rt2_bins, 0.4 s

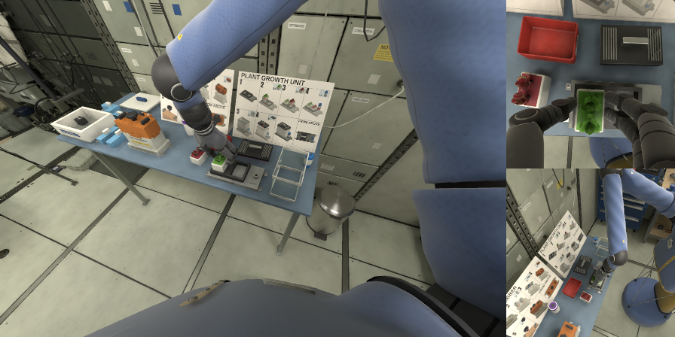R 607 115 81, 25 -11 -96, -35 -94 2, 44, tips 0 -34 176, 15 33 178, -15 33 178. Camera 133 -3 575, 64 -1 -77, -2 -100 0

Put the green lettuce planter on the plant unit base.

0 128 128 121 128 128 128 206 128 128 128 128 128 128 128 128 128
